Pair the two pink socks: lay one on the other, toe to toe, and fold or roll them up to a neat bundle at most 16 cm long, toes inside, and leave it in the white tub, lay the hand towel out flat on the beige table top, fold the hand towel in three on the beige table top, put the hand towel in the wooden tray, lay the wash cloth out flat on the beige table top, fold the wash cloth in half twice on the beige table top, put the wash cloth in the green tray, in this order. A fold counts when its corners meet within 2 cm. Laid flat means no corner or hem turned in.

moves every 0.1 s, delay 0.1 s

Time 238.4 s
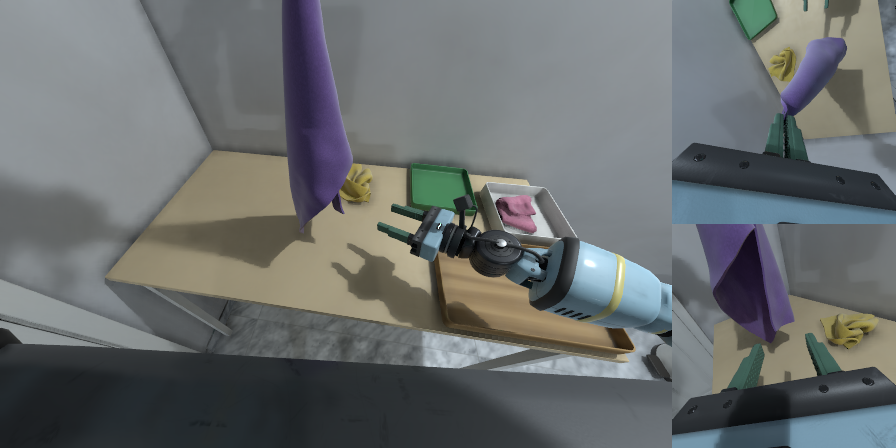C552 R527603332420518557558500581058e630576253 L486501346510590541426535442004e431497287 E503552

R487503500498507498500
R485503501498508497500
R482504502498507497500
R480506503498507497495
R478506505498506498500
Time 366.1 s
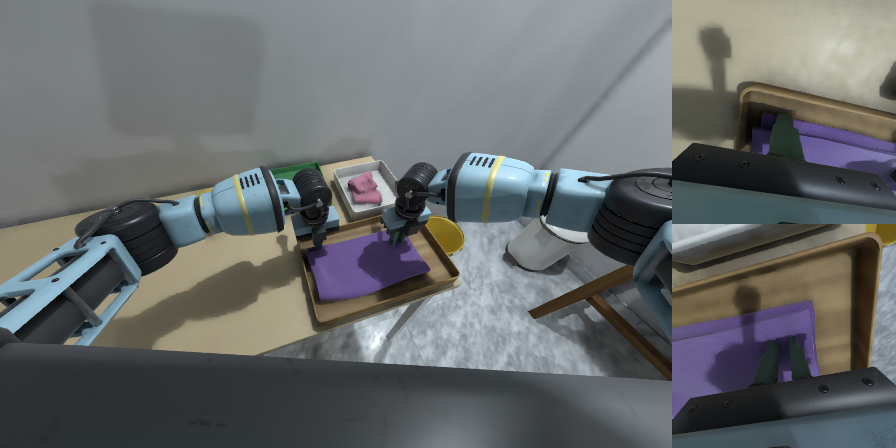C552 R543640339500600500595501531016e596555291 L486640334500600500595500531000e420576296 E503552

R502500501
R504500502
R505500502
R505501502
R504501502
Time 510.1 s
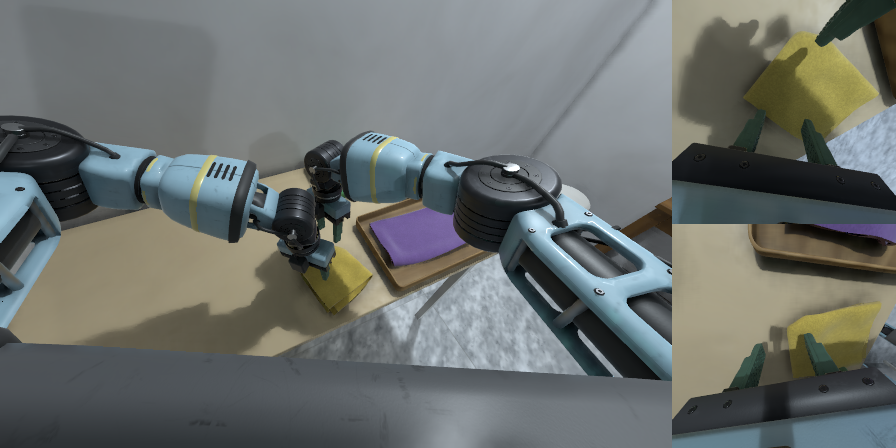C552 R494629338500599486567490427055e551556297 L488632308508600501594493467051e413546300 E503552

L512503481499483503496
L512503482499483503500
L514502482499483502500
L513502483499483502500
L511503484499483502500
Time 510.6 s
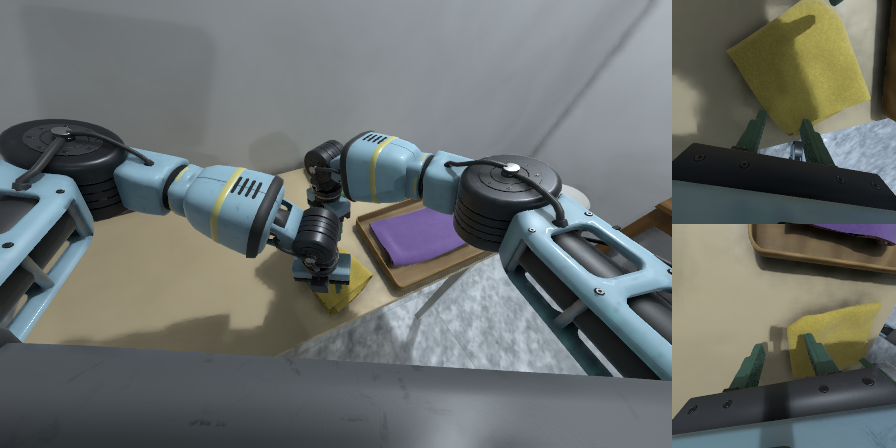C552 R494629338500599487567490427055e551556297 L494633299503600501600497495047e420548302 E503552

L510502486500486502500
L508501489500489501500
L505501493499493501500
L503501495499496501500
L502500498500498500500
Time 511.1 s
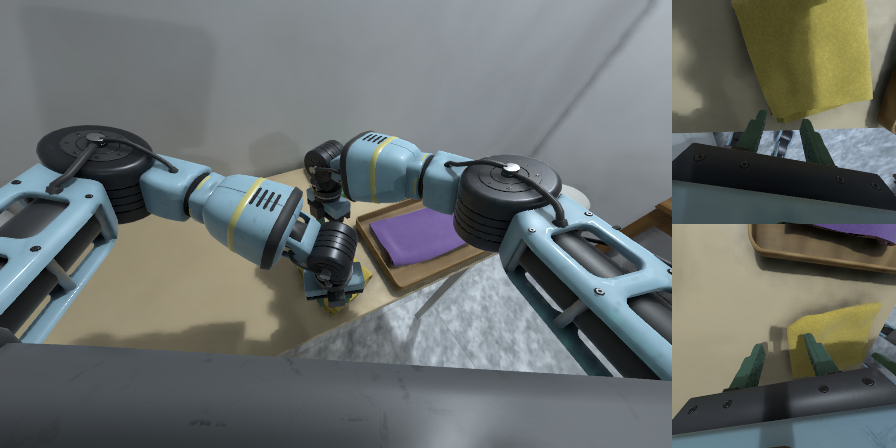C552 R494629338500599487567490427055e551556297 L499634293500600500599500517047e428551303 E503552

L501500499
hold
hold
L499502500
L499504499500501499500
L500507498500503497500
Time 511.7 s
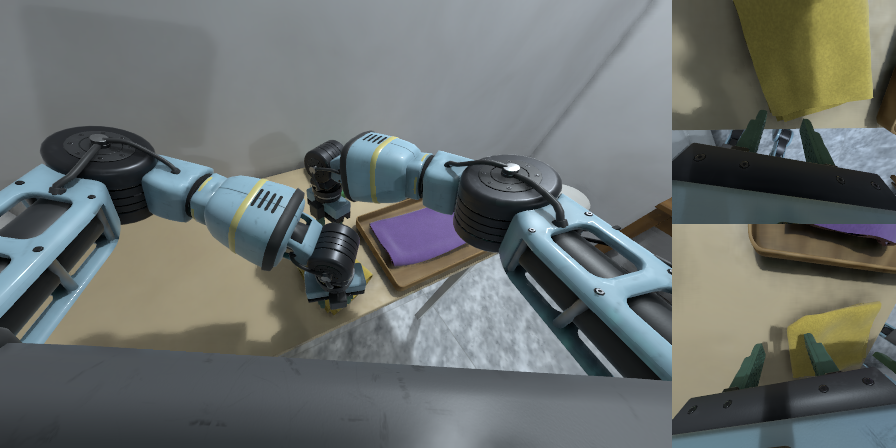C552 R494629338500599487567490427055e551556297 L499634292500600500598500517047e428551303 E503552

L500509497500505497500
L500510497501505497500
L501509497501504496497
L501507498500503497500
L500505500500502498500
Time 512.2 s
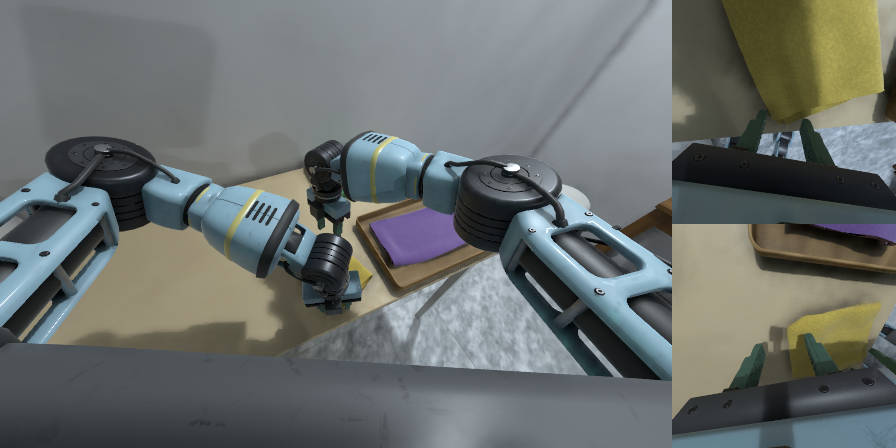C552 R494629338500599486567490427055e551556297 L499639291507600501599493510047e425555302 E503552

L500502500500501499507
hold
L500500500
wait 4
L500503501500499500500
L500506502500498500500
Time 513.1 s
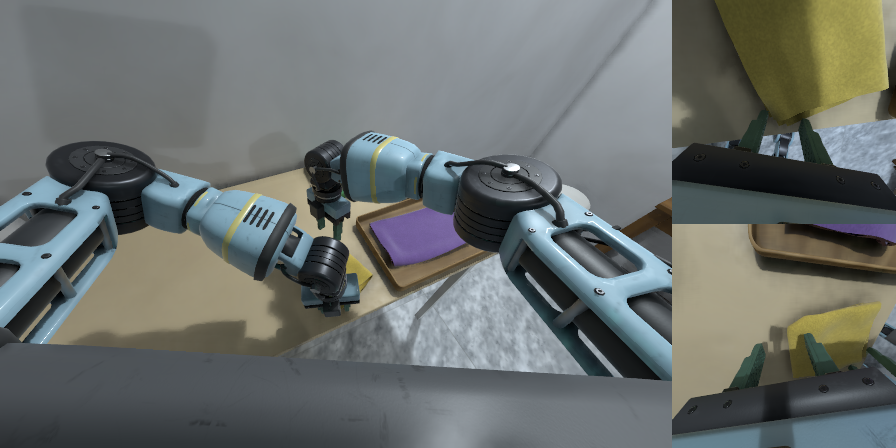C552 R494629338500599487567490427055e551556297 L499640291508600500599492508044e424556302 E503552

L500507501
L500506500
L500504500
L499504499
hold
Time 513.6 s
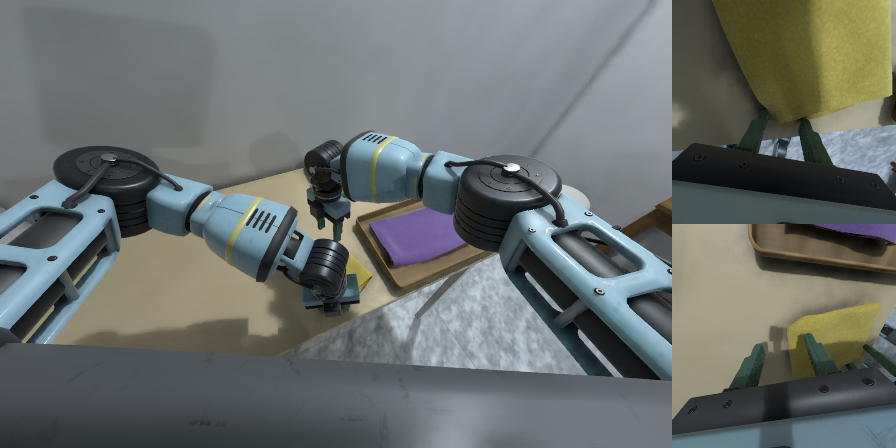C552 R494629338500599487567490427055e551556297 L499642291508600501599492510044e425557302 E503552

hold
hold
L500501500
hold
R500500500
L500501500500500500494
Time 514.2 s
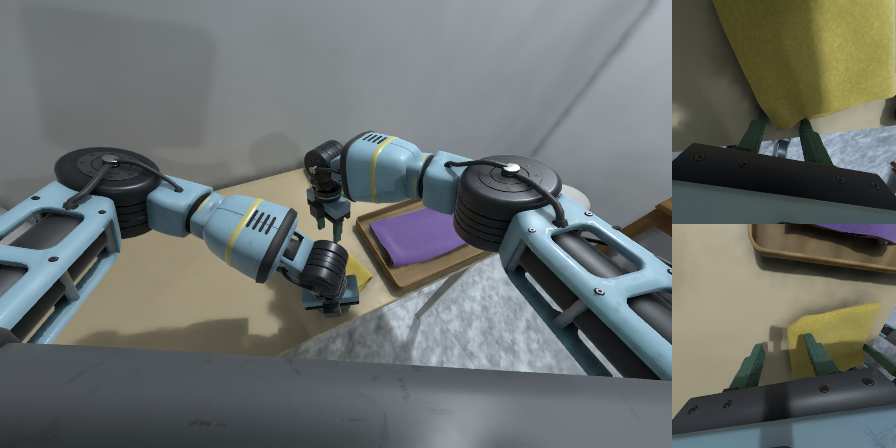C552 R494629338500599486567490427055e551556297 L499643291508600501599492510044e425557302 E503552

L498501500e500497500
L497502499500500499496
L497502499
L497501499500500499496
L497501500
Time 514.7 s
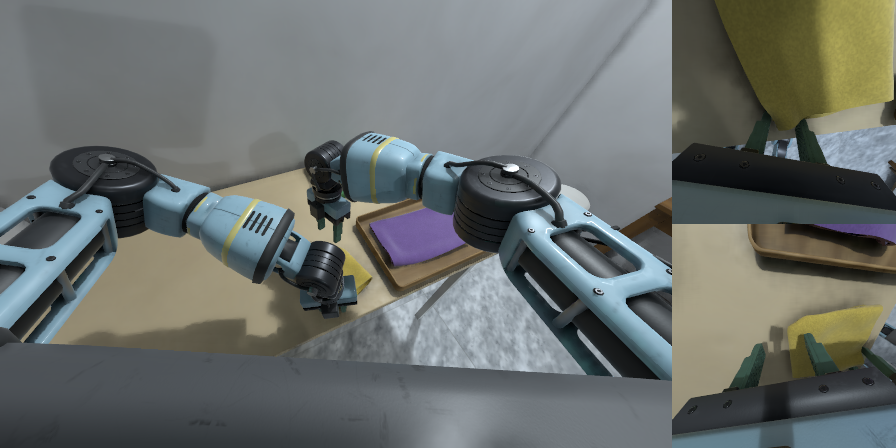C552 R494630338500599486567490427055e551556297 L498643291510600501599490510031e424557302 E503552

L497501500500500499496
L497501500
L497501500500500499500
L498501500500500499500
hold
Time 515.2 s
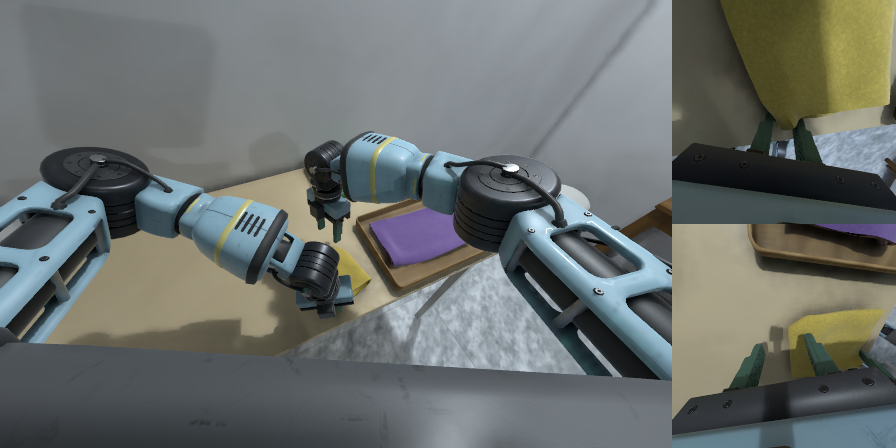C552 R494630338500599487567490427055e551556297 L497643291512599502599488510027e421557302 E503552

hold
L500499499500503501504
L499497498499506502514
L498495498499508504500
L497493498500508506516
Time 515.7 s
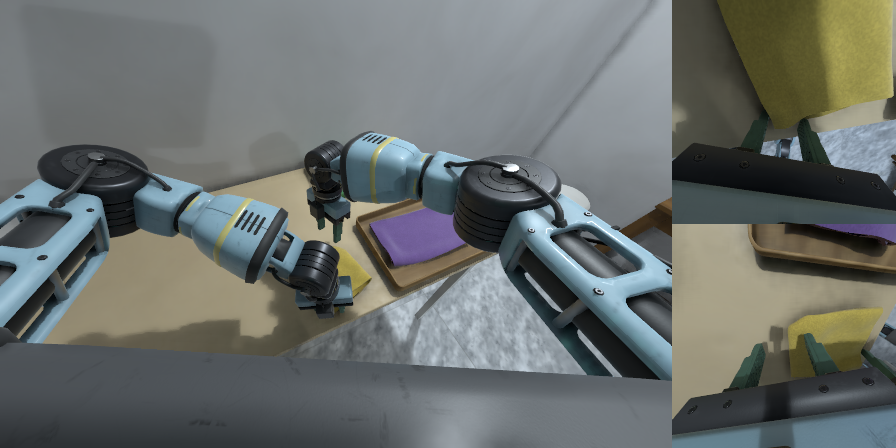C552 R494630338500599486567490427055e551556297 L497642290510599500599490504041e421556302 E503552

L497490498500505507500
L498487498500501506507
L498487499500499504500
L499489500
hold
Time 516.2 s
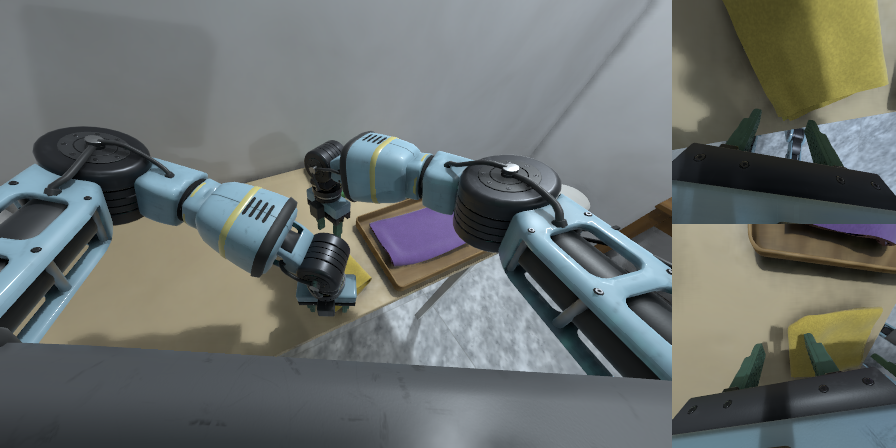C552 R494630338500599487567490427055e551556297 L495636290501600500600499499062e425551303 E503552

L500499500
hold
hold
L500500500500500500497
L500501500500500501487
L501502500500501503500
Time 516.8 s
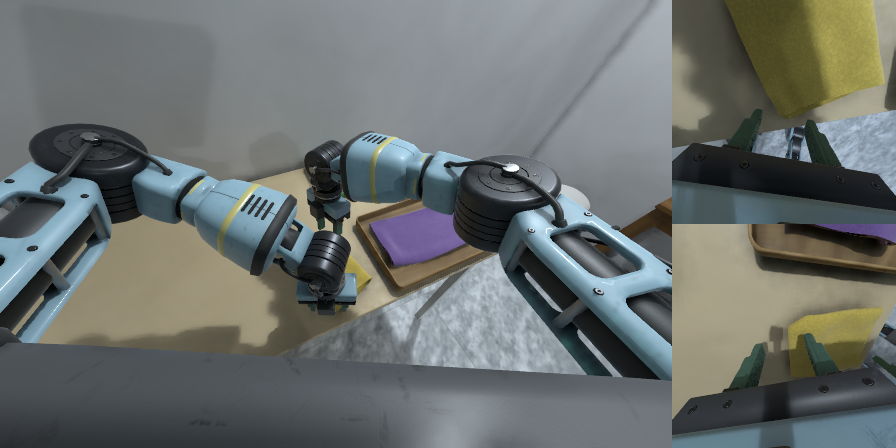C552 R494630338500599487567490427055e551556297 L495635290500600500600500499049e426550303 E503552

L501502500500503504489
L501503500501503505500
L501504501501503505490
L502504501500503505500
L502503500500503505497
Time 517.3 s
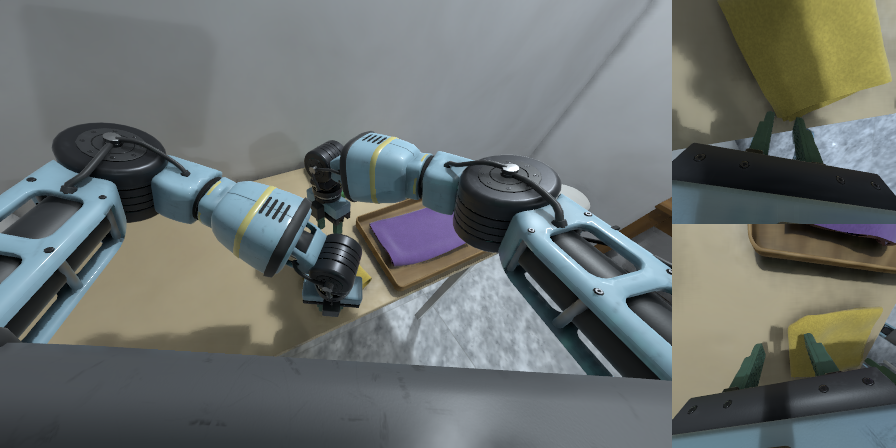C552 R494630338500599487567490427055e551556297 L496637290491600501599509494028e432550304 E503552

L501502500
L501501501500501502500
hold
hold
hold
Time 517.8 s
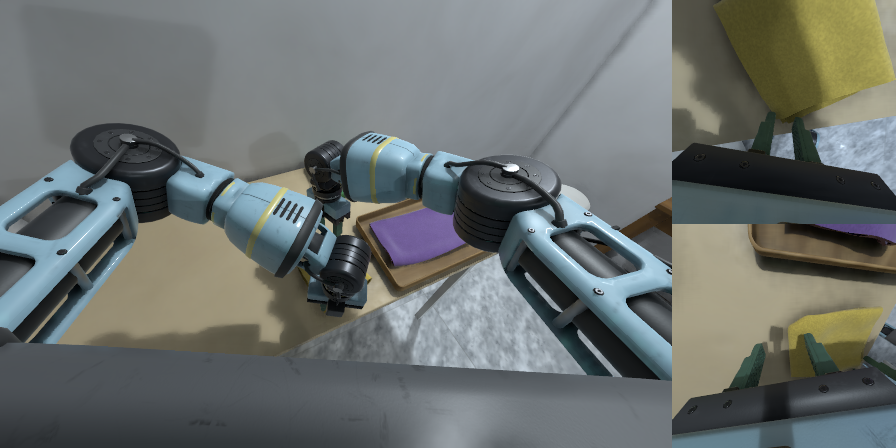C552 R494630338500599487567490427055e551556297 L497638290487599501599513492025e435551304 E503552

L501503500500502499500
L501507500500503499500
L500509500
L500509500
L500507500
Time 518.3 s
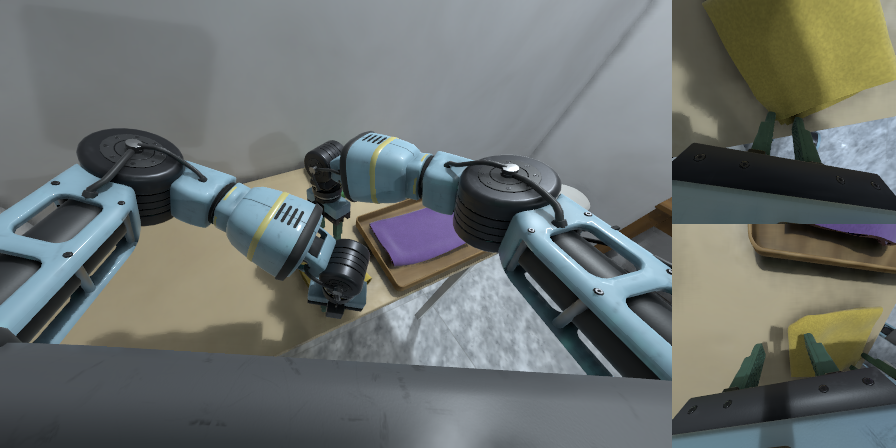C552 R494630338500599487567490427055e551556297 L497641290488599501599512489025e435553303 E503552

L499505500
hold
L499503499
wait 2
L498502499
L498502499500500500494
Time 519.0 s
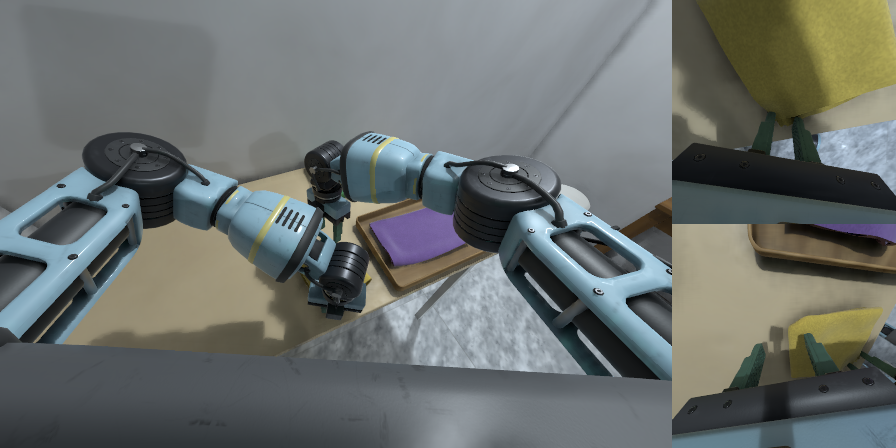C552 R494630338500599486567490427055e551556297 L497642290488599502599512489025e435553303 E503552

L497502500500500501500
L497502500500500501490
L497502500500500501500
L497502500499500502497
L497502500
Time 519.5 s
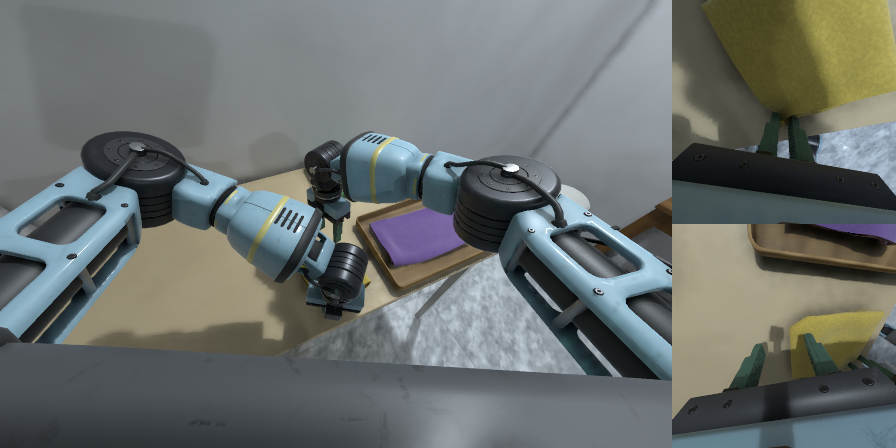C552 R494630338500599486567490427055e551556297 L496642290487599502599513489012e435553304 E503552

L498502500500500502500
hold
hold
hold
L498499500499500496504
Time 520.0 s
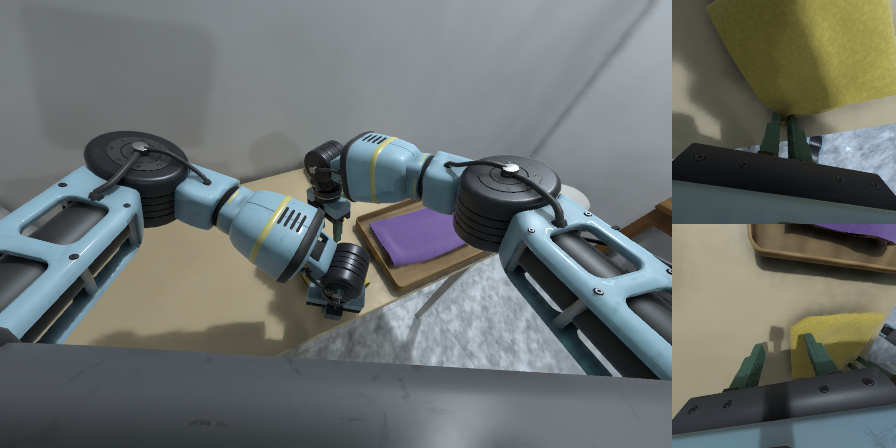C552 R494630338500599487567490427055e551556297 L495642290485599502598515489012e436553304 E503552

L498496499498501491516e480496500
L498495499498504490500
L499493500499507491517
L499490500499504493500
L499489500499499496516
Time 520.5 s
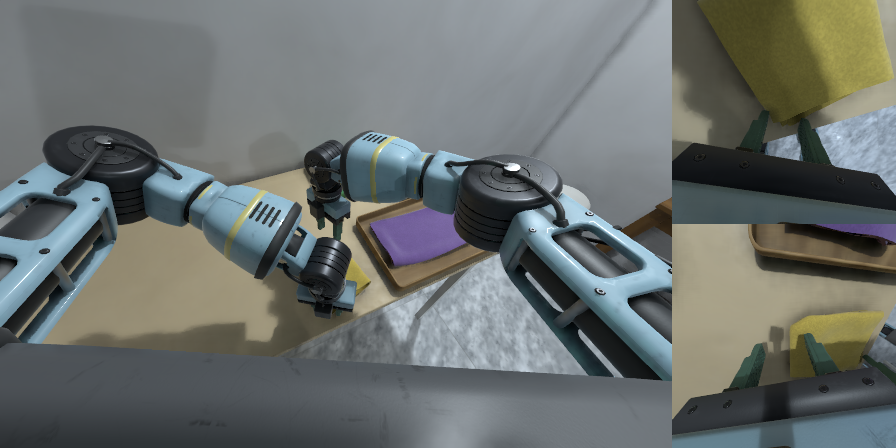C552 R494629338500599487567490427055e551556297 L494638290500600500598500483045e426550303 E503552

L500491500500497498500
L501493500500497500500
L501495500
hold
hold
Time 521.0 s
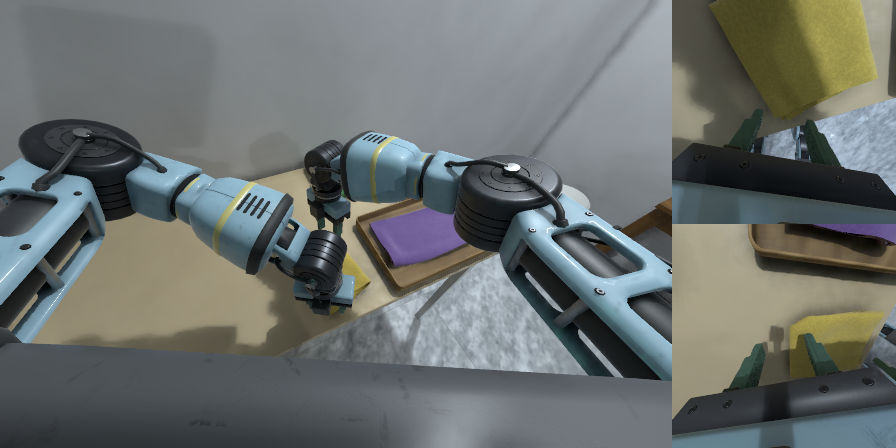C552 R494629338500599487567490427055e551556297 L495635290502600500599498486058e424549303 E503552

hold
L500501500500498500500
L500501501500497500500
L501500502500495499500
L502500502500492499500
L502500502501489499500
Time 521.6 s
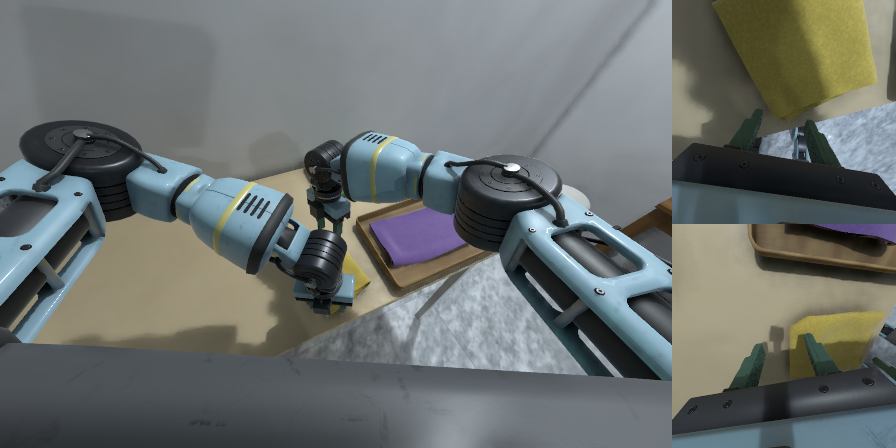C552 R494629338500599487567490427055e551556297 L495635290502600500600498491058e424549303 E503552

L503500503501486499500
L505500504501484499500
L506500504501483498500
L506500503501483498500
L504500503501483499504
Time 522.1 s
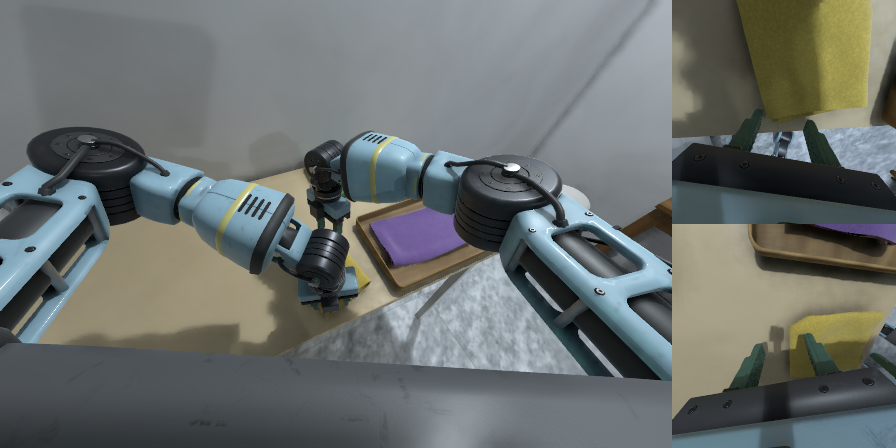C552 R494629338500599487567490427055e551556297 L497635292504600502598495518058e424551303 E503552

L505500503501483499500e502501500
L505499503501482498500
L505499503500482498500
L504500503500483498500
L504500504501483498500
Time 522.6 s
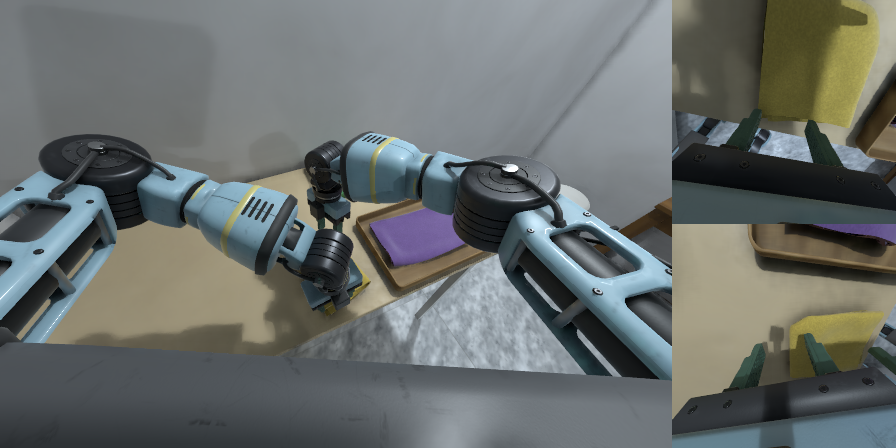C552 R494630338500599486567490427055e551556297 L499635294506600505587492549062e425554303 E503552

L504500504501482499500
L504500504501482499500
L504499504501483498503
L504500503501484498500
L504500503501486499500e504501501
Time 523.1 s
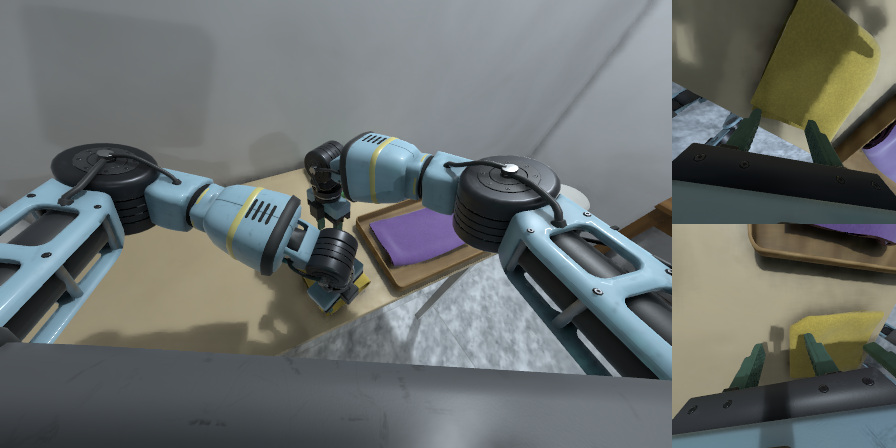C552 R494630338500599487567490427055e551556297 L502635296507599509563489577065e426557302 E503552

L503500502501488499500
L502500502500491499500
L501500501500494499500
L501500501500496500500
hold
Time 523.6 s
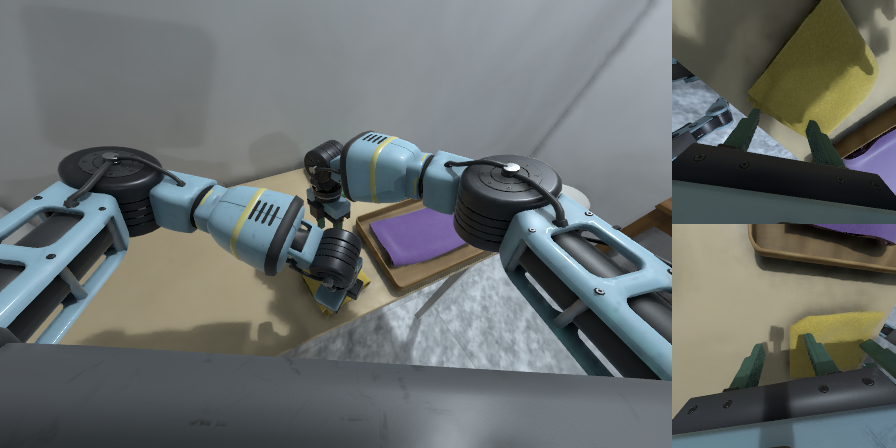C552 R494629338500599487567490427055e551556297 L503635297506599511548487587065e427557302 E503552

hold
hold
L502505500499501500504
L503509500498502501500
L502511500
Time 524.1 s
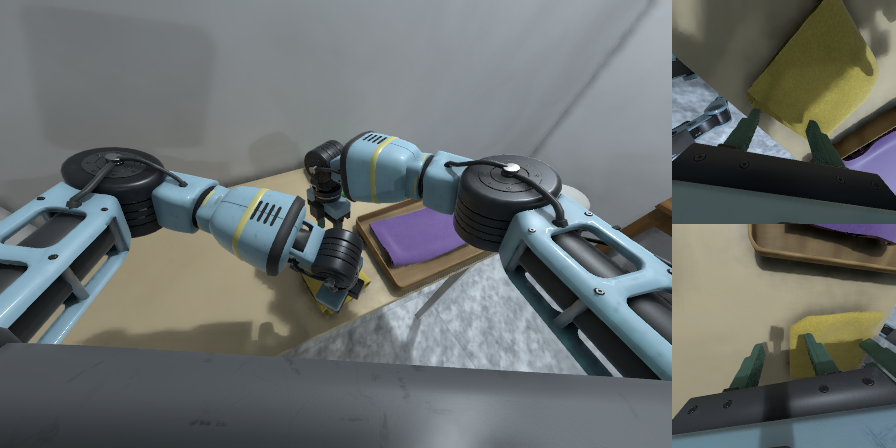C552 R494630338500599487567490427055e551556297 L504636297506599510548488587069e428558302 E503552

L501511500
L500510500
L500508500
L500506500
L500505500
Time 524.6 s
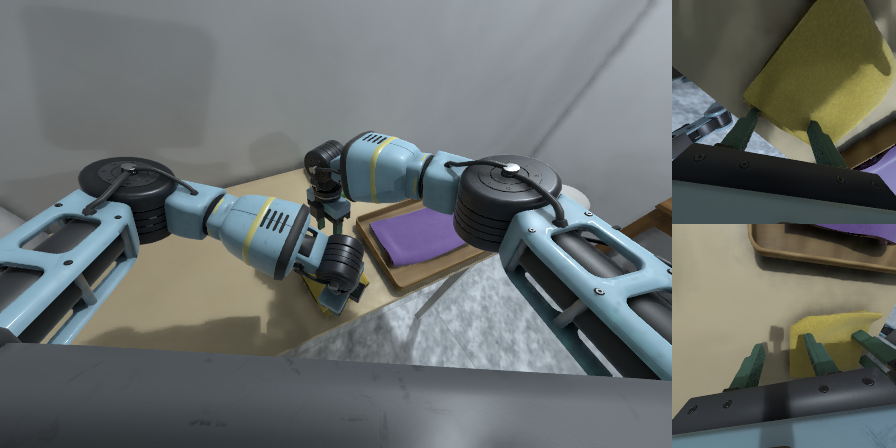C552 R494630338500599487567490427055e551556297 L504641297505599509549489587069e429561302 E503552

hold
hold
hold
L501502499500502500503
L501502500500504500506
L502502501499505500500
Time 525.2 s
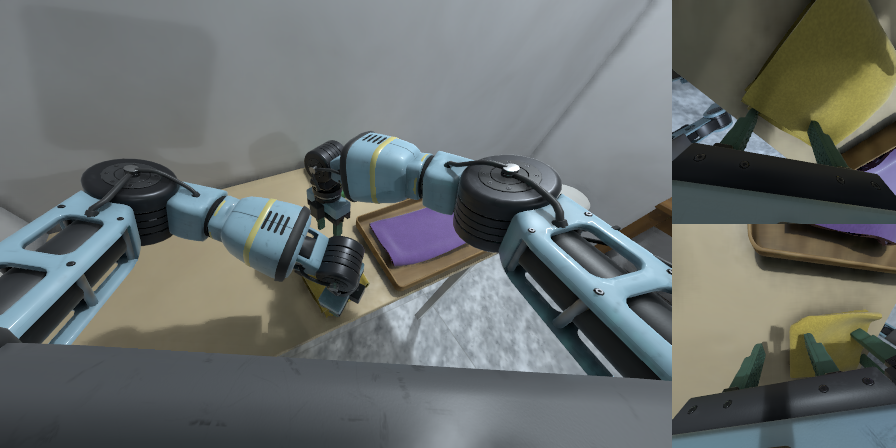C552 R494630338500599486567490427055e551556297 L505642297506599509551489586074e429561302 E503552

L502502501499504501504
L502501501499504501500
L502502501499505500504
L502502501500504500500
L502502501500503500500
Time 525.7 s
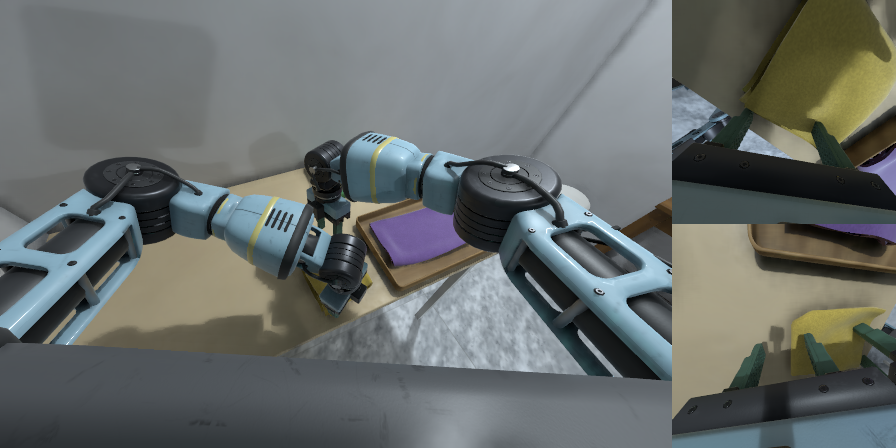C552 R494630338500599487567490427055e551556297 L506642298506600508558490581082e430561302 E503552

L502502501499503500500
hold
L500502500500500500500
hold
hold
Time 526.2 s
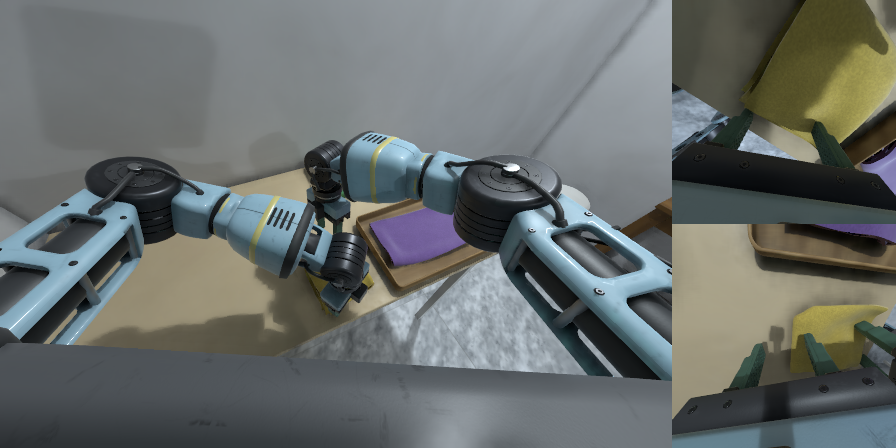C552 R494630338500599487567490427055e551556297 L506642298506600507560491580082e431561302 E503552

L500499500501500499500
L500495499
L499491498501501499500
L496487497500501500500
L490487494498500502500
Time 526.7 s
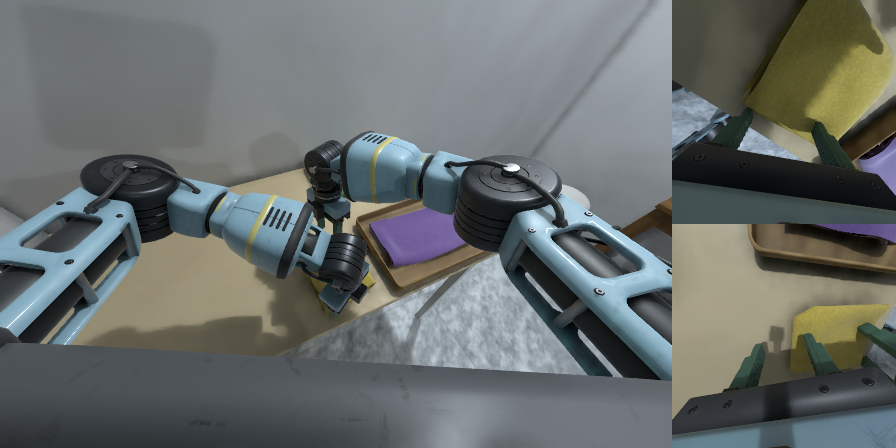C552 R494630338500599486567490427055e551556297 L506639297507599509560488579082e429559302 E503552

L486489490496501503500e492488501
L483492488495507504500
L481495488495512504494
L484498488496515503500
L490499491498515502500
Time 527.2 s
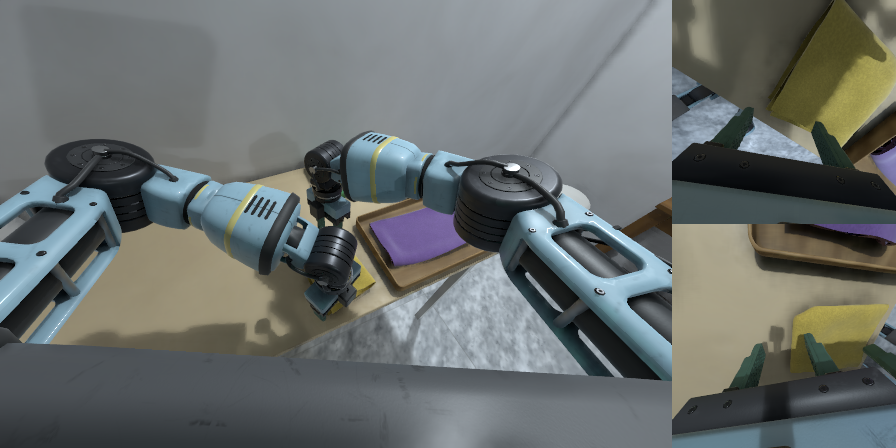C552 R494629338500599487567490427055e551556297 L498634292502600502568497573081e425554302 E503552

L496500495499510501500
L499500499
hold
hold
hold
L499500500500501500500
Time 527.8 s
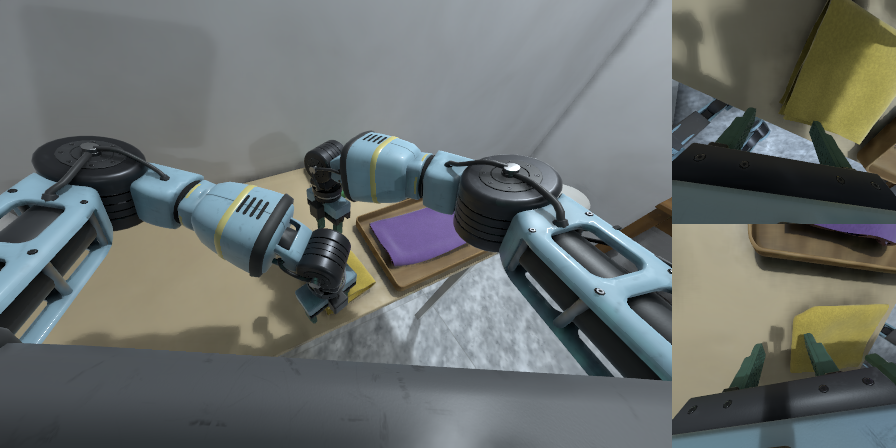C552 R494629338500599487567490427055e551556297 L495634290501600500578500563076e423553302 E503552

L499499500500502500500
L499499501501503500500
L499499501500503500500
L498500501500504500500
L498499501500506500500
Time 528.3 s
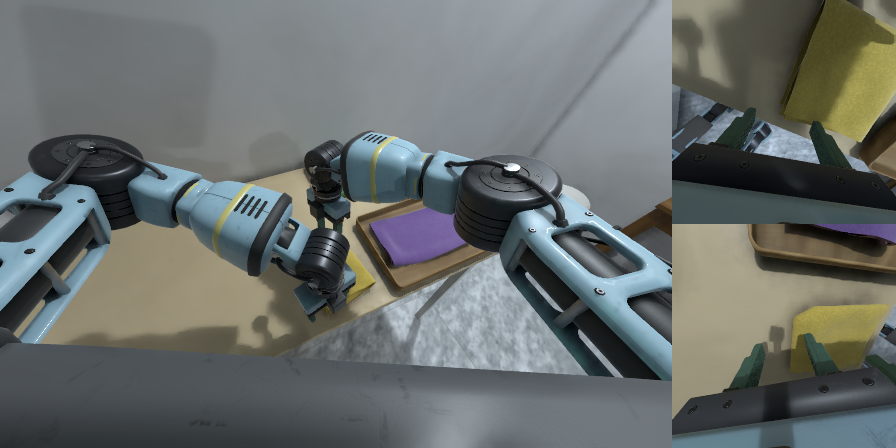C552 R494629338500599487567490427055e551556297 L495633290501600500581499558076e423553302 E503552

L498499501500507500500
L497500501500507500500
L496500501500508500500
L495499502500509500500
L495499502500510500497
